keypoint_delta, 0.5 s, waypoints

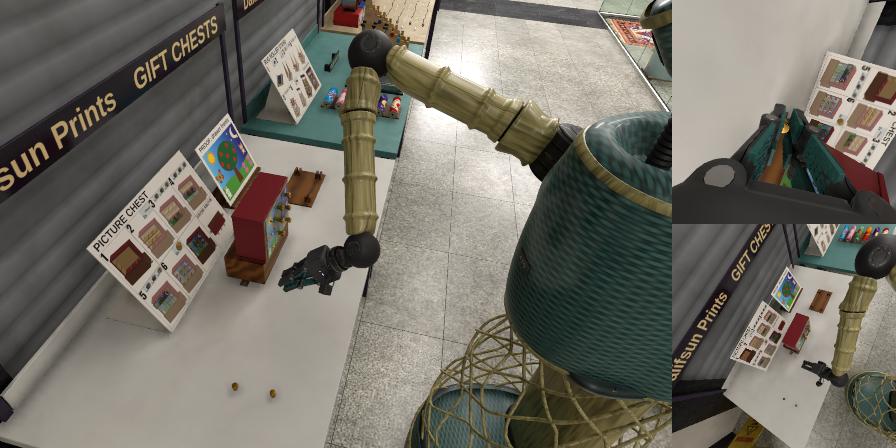R -76 885 779, -76 64 13, -62 -77 15, 9. Base. Camera 987, 3 66 75, 100 -5 0

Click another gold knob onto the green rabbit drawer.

R514532555446416520470422514 B500500500
